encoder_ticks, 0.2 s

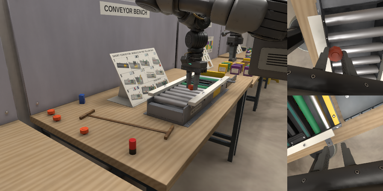R joints 126 51 -120 130 -75 16 -15, 411 -340 1047, 0 0 -100, 0 -100 0, 30. L joints 105 21 -110 137 -70 0 104, 365 158 959, 0 0 -100, 99 -17 0, 30. Torso joints 754. Base. Camera -114 916 1214, 69 -65 -33, -69 -73 1
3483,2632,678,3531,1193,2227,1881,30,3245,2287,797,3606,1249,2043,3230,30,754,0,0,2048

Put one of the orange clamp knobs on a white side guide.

3483,2631,679,3531,1193,2227,1882,30,3245,2175,833,3603,1251,2055,3326,0,754,0,0,2048
